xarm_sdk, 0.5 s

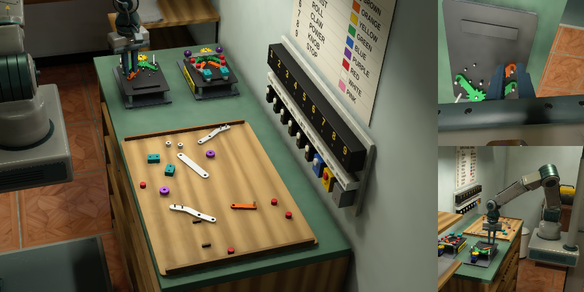R 386 237 93, 0 1 -100, -97 -24 0, 15. Base. Camera 127 -1375 1038, 26 76 -60, 95 -30 3
arm.set_servo_cartesian([386.4, 236.9, 92.7, -179.9, 0.5, -76.3])
arm.set_gripper_position(119)
base.move(0.0, 0.0, 0.0)

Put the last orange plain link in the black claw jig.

arm.set_servo_cartesian([424.6, 118.3, 105.1, -180.2, 0.2, -68.7])
arm.set_gripper_position(150)
